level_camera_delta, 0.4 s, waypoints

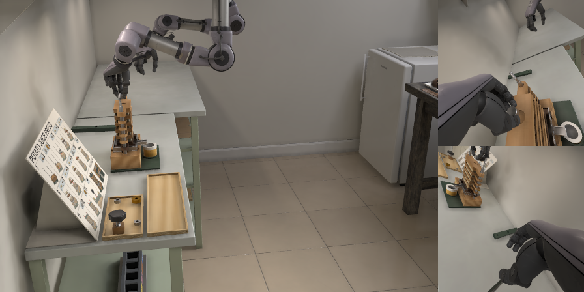R -330 526 2230, 0 100 0, -78 0 -63, 44, tips 15 17 124, 23 76 125, 5 76 125, -11 40 66, -27 38 59. L -360 498 1749, 0 100 0, 61 0 -79, 17, tips 15 -31 124, 22 -61 125, 5 -63 125, -12 -43 56, -28 -40 50. Base. Camera 757, -1 37 93, 100 2 0

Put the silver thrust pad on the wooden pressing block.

R500500500t500500500i500500500m500500500r500501500l500500500 L501518500500500500485t502479493i499510496m500511495r500500500l500500500 B500500500
